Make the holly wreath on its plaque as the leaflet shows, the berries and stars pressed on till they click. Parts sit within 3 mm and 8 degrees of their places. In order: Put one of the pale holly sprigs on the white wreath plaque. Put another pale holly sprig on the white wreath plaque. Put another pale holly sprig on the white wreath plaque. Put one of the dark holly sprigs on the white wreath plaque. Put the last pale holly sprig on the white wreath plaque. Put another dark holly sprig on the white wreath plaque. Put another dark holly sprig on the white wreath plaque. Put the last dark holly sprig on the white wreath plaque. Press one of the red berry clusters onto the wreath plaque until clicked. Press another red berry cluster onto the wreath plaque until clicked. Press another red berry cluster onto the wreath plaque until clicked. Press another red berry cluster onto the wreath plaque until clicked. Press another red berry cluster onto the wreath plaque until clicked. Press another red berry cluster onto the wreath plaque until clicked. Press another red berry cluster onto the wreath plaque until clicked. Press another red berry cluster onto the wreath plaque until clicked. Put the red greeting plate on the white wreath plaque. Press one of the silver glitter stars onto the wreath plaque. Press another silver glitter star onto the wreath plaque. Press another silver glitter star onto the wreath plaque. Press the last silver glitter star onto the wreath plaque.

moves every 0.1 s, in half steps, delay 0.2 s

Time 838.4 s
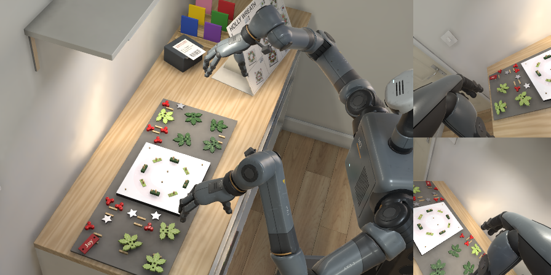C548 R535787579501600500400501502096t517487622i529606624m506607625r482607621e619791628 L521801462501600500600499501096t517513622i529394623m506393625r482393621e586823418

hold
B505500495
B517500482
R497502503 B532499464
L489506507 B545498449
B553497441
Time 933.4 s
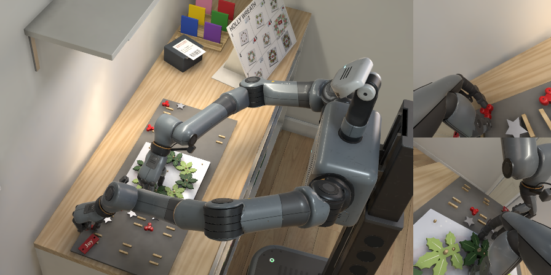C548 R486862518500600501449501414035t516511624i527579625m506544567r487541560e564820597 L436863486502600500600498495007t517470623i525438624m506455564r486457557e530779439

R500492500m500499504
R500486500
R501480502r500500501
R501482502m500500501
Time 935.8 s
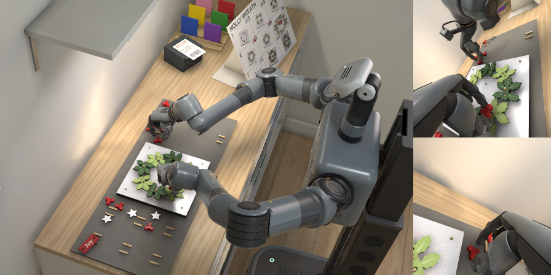C548 R483863581501600499424501565014t517525623i525568624m506544575r487540566e581826617 L498853519500600498541499409007t517470623i525438624m506455564r486457557e542765425

hold
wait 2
L499500503
hold
hold
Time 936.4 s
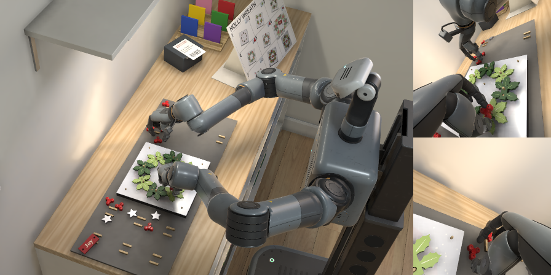C548 R483863580501600500424501565016t517524623i526569624m506544575r487540567e580826617 L498853519501600498541498409007t517470623i525438624m506455564r486457557e542764426

hold
R500502500 L501502502
R497504499 L501504502500504500500
R497508499 L501504502
R497510499 L499506503
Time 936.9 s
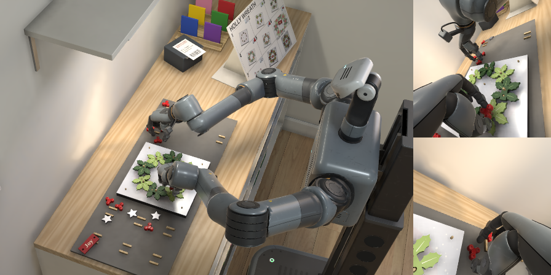C548 R483863580501600500424501565016t517524623i526569624m506544575r487540567e580826616 L498854520501600498540498408007t517470623i525438624m506455564r486457557e541765426

R500512500 L498506501
R501510502 L500506500
R501510502 L500506500
R499508503 L500504500
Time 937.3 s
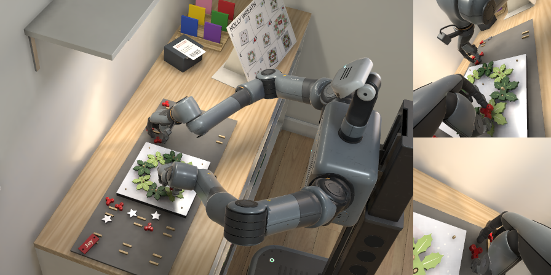C548 R483865580501600500424501565016t517524623i526569624m506544575r487540567e580827616 L498855520500600498539498408007t517470623i525438624m506455564r486457557e541765427

L500502500
L500502500
Lt502488497i499511496
hold
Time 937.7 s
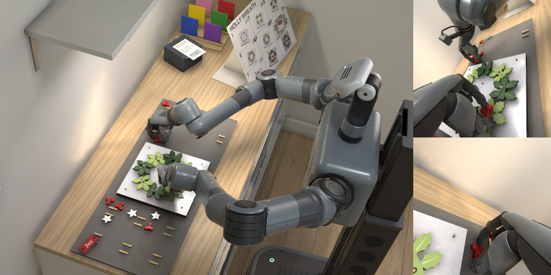C548 R482866581501600500424501565016t517524623i526569624m506544575r487540567e581827616 L498856520501600498539498408007t517470623i525438624m506455564r486457557e540766427

hold
Rt500504500i500497500 L501504502
L501508502
Rt500504500i500497500 L500510500
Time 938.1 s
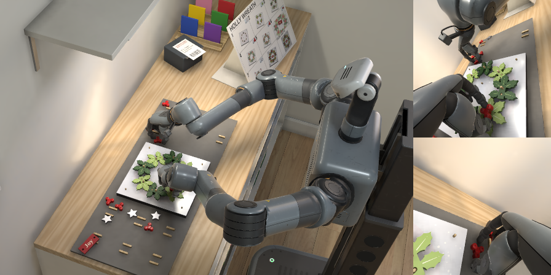C548 R482866581501600500424501565016t517524623i526569624m506544575r487540567e581827616 L498856520501600498539498408007t516470623i525438624m506455564r486457557e540766427

Rt500504500i500497500 L500510500
Ri500497500
Rt500503500i500497500 L498508501
Rt500501500i500499500 L498504501
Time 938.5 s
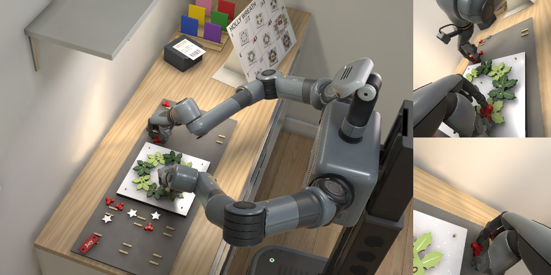C548 R483866581501600500424501565010t517529623i525566625m506544575r487540567e581827616 L498857520500600498539499408007t516471623i525439624m506455564r486457557e540767427

Rt501505499i500495499m500500498r500501498 L498502501
Rt501510497i499490497m500500497r500500497
Rt501512496i499489496
Rt501513496i499488496m500500497r500500497
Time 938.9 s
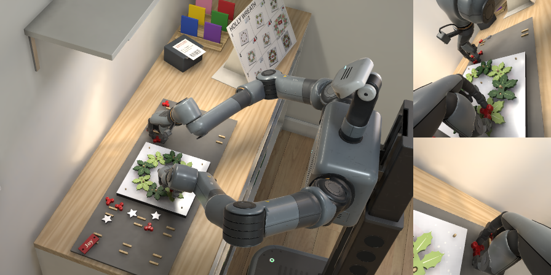C548 R483866581501600500424501565008t517530623i525565625m506544574r487540566e581827616 L498857520501600498539498408007t516471623i525439624m506455564r486457557e540766427

Rt502512497m500500497r500500497
Rm500500497r500500497 L498500501
Rm500500497r500500497
hold
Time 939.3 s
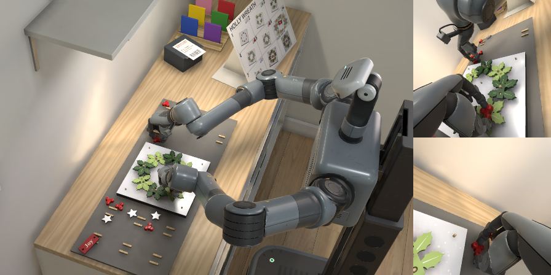C548 R483866581501600500424501565006t515531623i525563624m506544570r487540562e581827616 L498857520501600498539498408007t516471623i525439624m506455564r486457557e540766427

Rm500500497r500500497
L500500500
Rm500500497r500501498
Lt504486496i499510497
hold
Rt504511497m500501498r500501499
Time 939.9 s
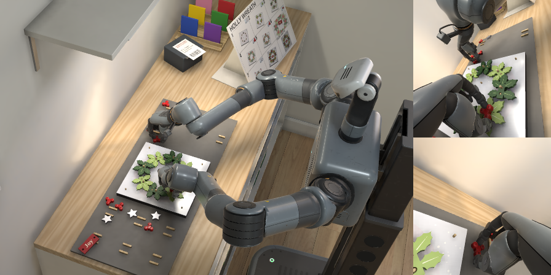C548 R482866581501600500424501565006t515531623i525563624m506544566r487541558e581827616 L498857520501600498539498408007t516471623i525439624m506455564r486457557e540766427

hold
hold
hold
hold
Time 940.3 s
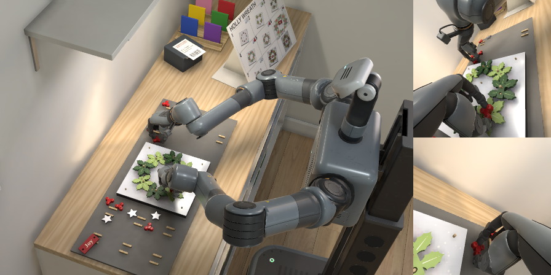C548 R482866581501600500424501565007t517531623i525564624m506545563r487542557e581827616 L498857520501600498539498408007t516471623i525438624m506455564r486457557e540766427

R501488497 Lt502493498i500506498
R504472494500494500500 Lt500499500i500501500
R517456476500476500500 Lt500501500i500499500
R532448452500456500500 Lt500501500i500498500
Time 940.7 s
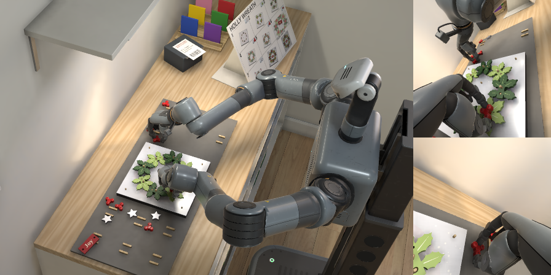C548 R483863580501600500423501564007t517531623i525564624m506545563r487542557e580826616 L498857520501600498539498408008t516471623i525438624m506455564r486457557e540766427

R549456425500430500500 Lt500502500i500497500
R564470406498410501500e534484536 L500498500t500502500i500497500
R572484398498402501500 L500492500t500503500i500496500
R571494401499404498500 L499482498i500498500m500500501
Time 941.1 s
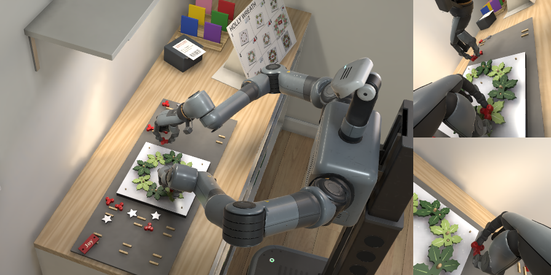C548 R494854564500600500402500520007t517531623i525564624m506545563r487542557e586823623 L498857520501600498539498408012t516474623i525435624m506455564r486457557e540766427

R559502418499420498500 L492470497500494500500t501502500i500498500m500501505r500501504
R544510441497440499500 L481466498500484500500i500498500m500502507r500503507
R523516470497466499500 L460476496500462500500m500501508
R508516489 L437486492500440500500m500500506r500501506
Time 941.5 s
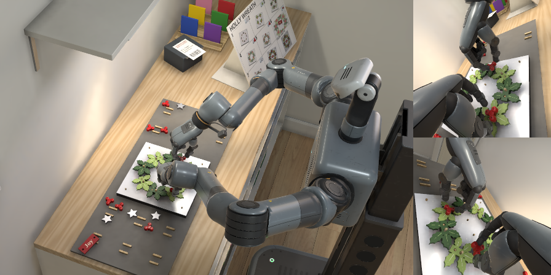C548 R508854546500600501408500461006t517531623i525563624m506545563r487542557e590822626 L496851520501600498544498410015t516476623i525433624m506456568r487458560e542764426

R501512497499498498500 L421494486500424500500r500500504
L411496485501416502500m500500502e476518523
L410500486501414502500e471512540
L411502489499414503500m500500501e466512556
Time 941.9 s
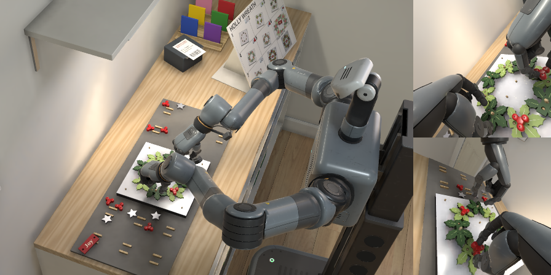C548 R509857545501600500410501456006t517531623i525563624m506545563r487542557e590822626 L480849516502600499584498445016t517476623i526431624m506456574r487460566e539768428

L412506491498414501500e463514568
L412512491498416501500e462520580
L415526487498420501500e465530585
L421540486498430501500e469540585
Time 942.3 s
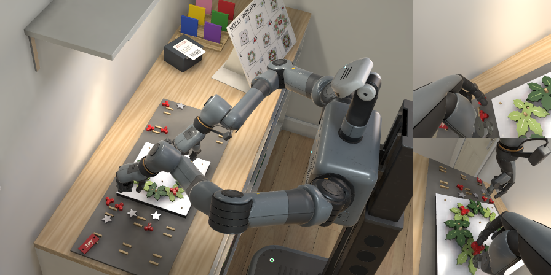C548 R509857545501600500410501456006t517531623i525563624m506545563r487542557e590822626 L463850514502600500600498499016t517476623i526431624m506456575r487460566e533770438

L448540491498452501500e479536565
L475530495499474503500
L492516497501490502500
L499506498500498500500
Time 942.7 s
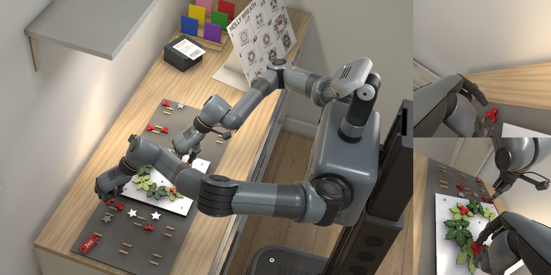C548 R509857545501600500410501456006t517531623i525563624m506545563r487542557e590822626 L449858511502600501590498543016t517476623i526431624m506456575r487460566e526779456

hold
hold
hold
R501502502 L503504501
R504504503501502502500 L503508501
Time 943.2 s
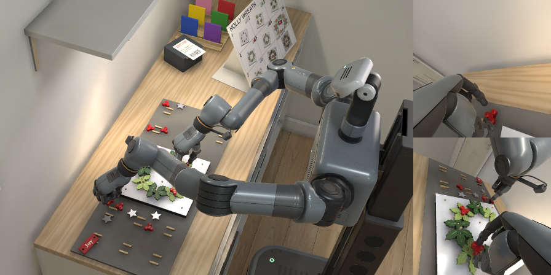C548 R509857545501600500410501456006t517531623i525563624m506545563r487542557e590822626 L449859511502600500590498544016t517476623i526431624m506456575r487460566e526779456

R503504501 L503512501
R500506500 L503512501
R500506500 L500512500
R500506500 L500512500
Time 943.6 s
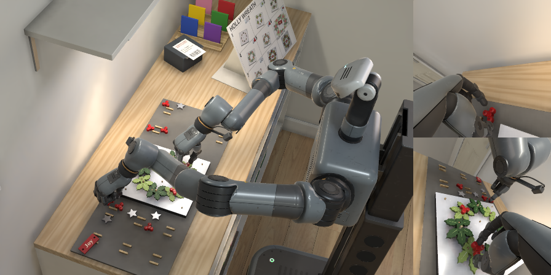C548 R510858545500600500410500457006t517531623i525563624m506545563r487542557e591823626 L450861511502600501590498544016t517476623i526431624m506456575r487460566e526780456

R500506500 L500510500
L500508500
R500508500 L498506501
L498504501
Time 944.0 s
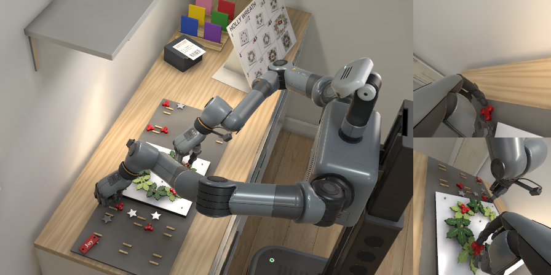C548 R510858545500600500410500457006t517531623i525563624m506545563r487542557e591823626 L450863511502600500590498544016t517476623i526431624m506456575r487460566e525782457

R500500500500500500500 L500500500
hold
hold
Li500499501
